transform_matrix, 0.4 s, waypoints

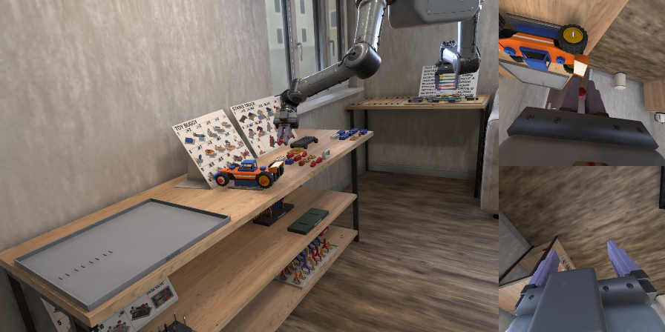R 359 -524 984, 0 0 -100, -94 -34 0, 94. L 100 640 926, -49 50 -71, -72 -70 0, 17. Base. Camera -1143 1227 1250, 90 -32 -29, -36 -93 -11
right matrix: 0.341 -0.940 0.001 0.359 -0.940 -0.341 0.001 -0.524 -0.001 -0.001 -1.000 0.984; gripper: 0.094
left matrix: 0.498 -0.715 -0.491 0.100 -0.508 -0.699 0.503 0.640 -0.703 -0.001 -0.712 0.926; gripper: 0.017
base: 0.000 0.000 0.000

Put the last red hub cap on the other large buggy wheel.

right matrix: 0.342 -0.940 0.000 0.359 -0.940 -0.342 0.001 -0.524 -0.001 -0.001 -1.000 0.984
left matrix: 0.496 -0.715 -0.493 0.134 -0.507 -0.700 0.503 0.638 -0.705 0.001 -0.709 0.862; gripper: 0.008
